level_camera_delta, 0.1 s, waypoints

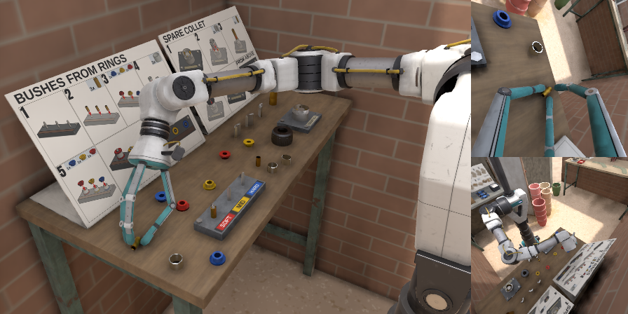R -194 556 572, -14 71 -69, -92 -35 -18, 23, tips 0 -17 199, 16 9 200, -16 9 199. Base. Camera 573, 0 54 84, 100 0 0

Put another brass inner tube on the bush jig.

R499504500501499500502t500498501i500500500m500500500 B500500500
